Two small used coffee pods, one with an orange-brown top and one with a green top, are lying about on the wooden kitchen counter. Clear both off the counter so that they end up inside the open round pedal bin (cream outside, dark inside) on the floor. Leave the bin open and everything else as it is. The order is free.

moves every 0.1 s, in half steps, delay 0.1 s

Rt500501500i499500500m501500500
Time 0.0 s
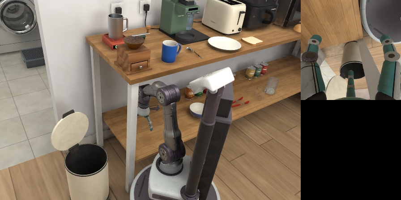C536 R503753542500600500478500402119t500431623i559534623m441534623e530671498

R515500498500506500500t500512500i490494500m510494500
R542500495500514500500
R567500491500524500500t500511500i491495500m509495500
R583500485500530500500t500507499i491495499m509495499
R588500482500534500500t500506500i491495500m509495500
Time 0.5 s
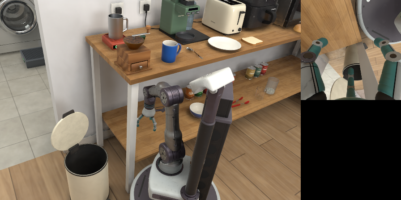C536 R513753541500600500467500406099t500444623i549528624m451528624e533670495

R584500481499536499500t500505500i491495500m509495500
R580500480499536499500t500505500i490494500m510494500
R574500477500536500500t500506500i491495500m509495500
R571500475500536500500t500508500i496498500m504498500
R567500474499536499500t500508500i497498500m503498500
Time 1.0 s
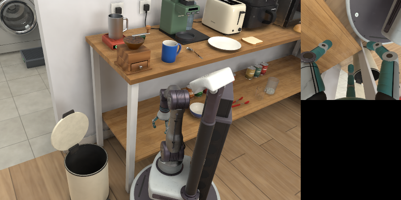C536 R534753535500600501439500421073t500453623i536521623m464521623e540668486

R564500474497536500500t500497500
R559500473500536500500t500503500i489493498m511493498
R557500473500536500500t500504500i499499500m501499500
R554500473500536500500t500511499i491495498m509495498
R547500478499532501500t500504500i504503501m496503501
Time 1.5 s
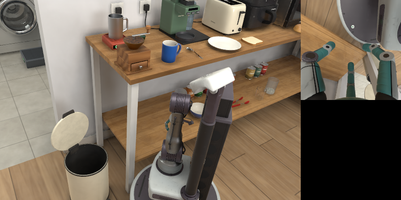C536 R550753528500600500417500444059t500459623i530517623m470517623e541668479

R537500482500526500500
R523500489500518500500t500498500
R510500495i503502500m497502500
R501500499
hold
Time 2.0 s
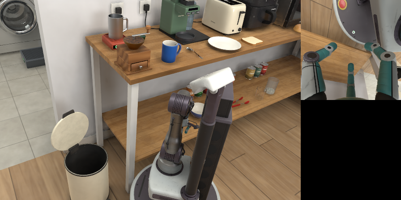C536 R556753524500600501409500459063t500461623i533519623m467519623e540668477

hold
R499498501
R499492501e501494501
R500486500e500486503
R500480500e500478503
R499474501e500472503
R499466501e500466503
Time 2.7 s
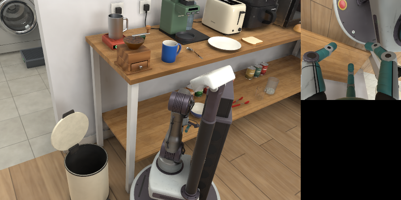C536 R556750524500600500409500458064t500461623i534519623m466519623e540665477

R499460501e500460503
R500454500e500456500
R500450500e499454499
R499444501e498454496
R499448501e499456499
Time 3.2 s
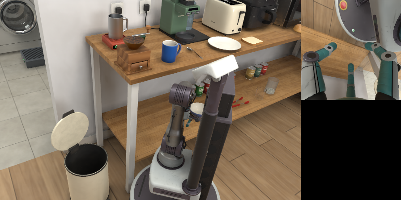C536 R556739524500600500409500458064t500461623i534519623m466519623e540655477

R499452501e500456500
R500456500e501456501
R499456501e501456501
R499456501e501456501
R499456501e501456501
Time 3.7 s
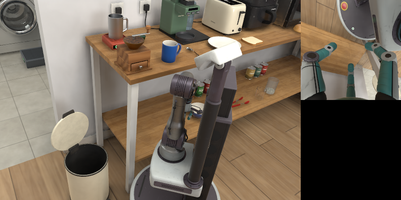C536 R556726524500600500409500459064t500461623i534519623m466519623e540643476

R500454500e500456500
R500456500e501456501
R499456501e501456501
R499458501e500456503
R499454501e501456501
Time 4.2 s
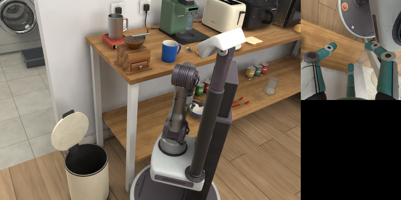C536 R556714524500600500409500458064t500461623i534519623m466519623e540631476

R499456501e500456503
R499454501e500456500
R499456501e501456501
R500458500e500456503
R500456500e501456501
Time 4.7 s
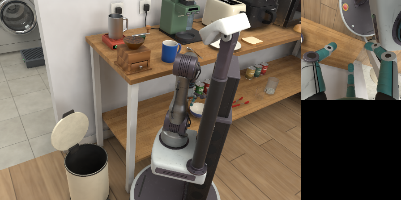C536 R556703524500600500409500458064t500461623i534519623m466519623e540620476

R499456501e501456501
R499454501e500456500
R499456501e501456501
R499454501e500456500
R499458501e500456503
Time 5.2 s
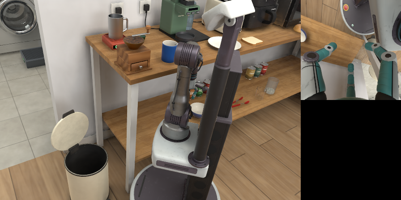C536 R556691524500600500409500458064t500461623i534519623m466519623e540608476

R499456501e501456501
R499456501e501456501
R499454501e500456500
R499456501e501456501
R499458501e500456503
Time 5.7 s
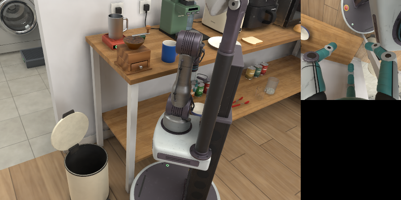C536 R556680524500600500409500458064t500461623i534519623m466519623e540596476

R499456501e501456501
R499454501e500456500
R499456501e500456500
R499456501e501456501
R500454500e500456500
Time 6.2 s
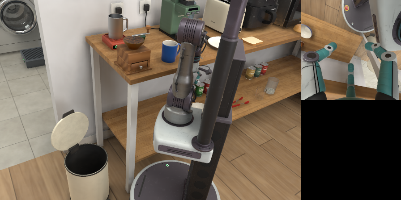C536 R556668524500600501409500458064t500461623i534519623m466519623e540585476

R500456500e500456500
R499458501e500456503
R497462503e502456504
R499466501e502456507
R499474501e502464507
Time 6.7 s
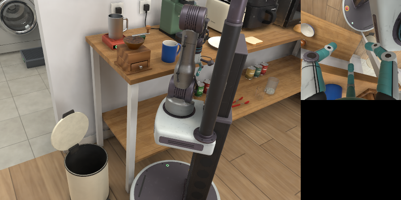C536 R556657524500600501409500458064t500461623i534519623m466519623e540573476

R499482501e502476504
R499488501e500488500
hold
hold
hold
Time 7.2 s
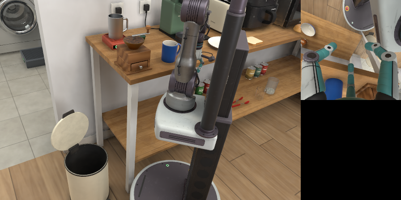C536 R557653524500600500409500458064t500461623i534519623m466519623e540567477

R499496501
R499486501e500488500
R499472501e501472501
R499460501e500458503
R499450501e499454499
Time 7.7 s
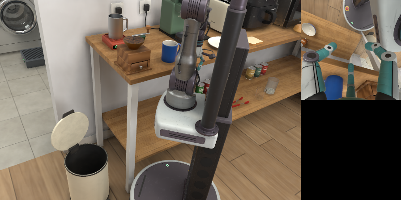C536 R557649524500600500409500458064t500461623i534519623m466519623e540565477

R499442501e498454496
R499446501e498456496
R499452501e500456500
R499456501e500456503
R499454501e501456501
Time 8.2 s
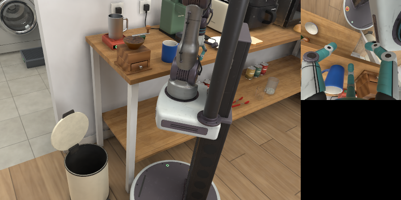C536 R557634524500600500409500458064t500461623i534519623m466519623e540551476

R499456501e501456501
R499456501e500456503
R499456501e500456503
R499456501e501456501
R497458503e500456503
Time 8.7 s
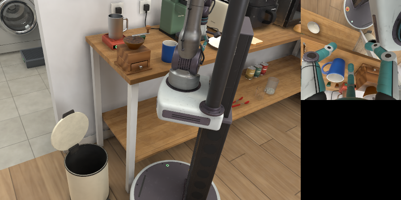C536 R557624524500600500409500458064t500461623i534519623m466519623e540541476

R497466503e502456507
R499480501e502468507
hold
hold
hold
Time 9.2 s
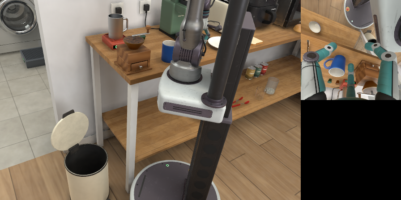C536 R557618524500600500409500458064t500461623i534519623m466519623e540533477

hold
hold
R486500531500498500500
R472502561503496500500
R462504584506496500500
R457506596508500500500
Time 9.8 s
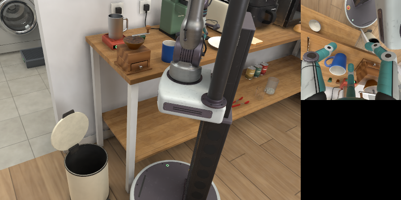C536 R554618530500600501410500457064t500461623i534519623m466519623e541533482

R450506601508502500500
R446506602510504501500
R443508600511504502500
R440510597511506502500
R437512594513508504500
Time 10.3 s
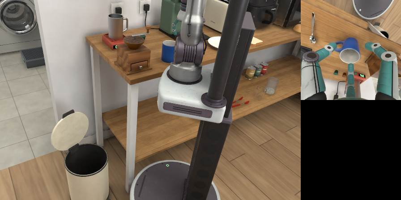C536 R543620555500600508409503459064t500461623i534519623m466519623e541536500

R436512593513508504500
R436512590514510505500
R434514589513512506500
R433516587513512506500
R431516589513512506500
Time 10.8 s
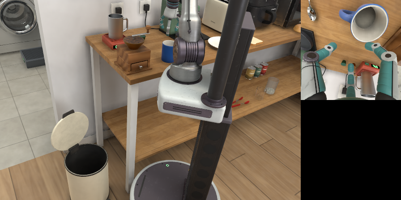C536 R528623579498598517406503467064t500461623i534519623m466519623e536543517

R430512588513512509500
R431512586513514509500
R431514586513514509500
R431518586512514511500
R434528583512512511500
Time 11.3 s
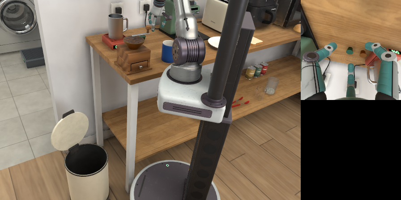C536 R511627601493596527402499478064t500461623i534519623m466519623e528557532

R438538579512512511500
R454546561509508508500
R471546538506504505500
R487530518
hold
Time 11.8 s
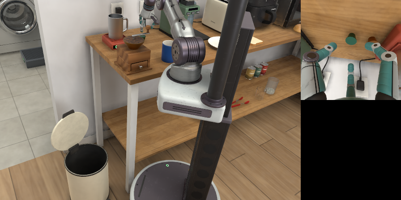C536 R498637619490594534401494486064t500461623i534519623m466519623e521578545

hold
R499498499
hold
hold
hold
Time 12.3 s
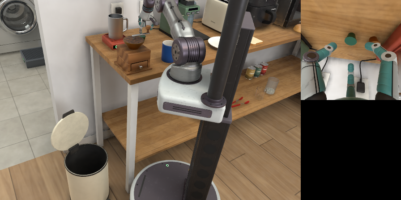C536 R497638620489593535401494486064t500461623i534519623m466519623e520580545

hold
hold
R501496499
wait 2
R500500497
hold
R499510501
